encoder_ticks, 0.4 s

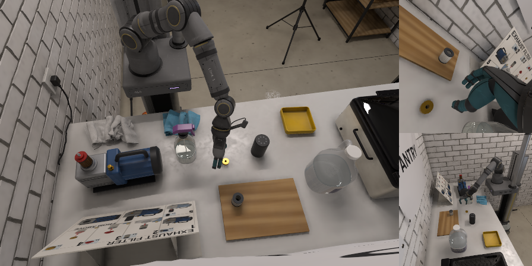R joints -57 50 -26 90 -29 30 89, 521 249 101, 0 0 -100, 92 -38 0, 42, tips 13 12 105, 18 66 105, 4 66 105. Torso joints 594. Base. Camera 879 139 923, -51 6 -86, 14 99 -2
1400,2616,1756,3068,1722,2385,3057,42,13,12,105,18,66,105,4,66,105,594,0,0,2048

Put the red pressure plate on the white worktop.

1503,2589,1736,2897,1823,2668,3053,42,13,11,105,18,66,105,4,66,105,594,0,0,2048
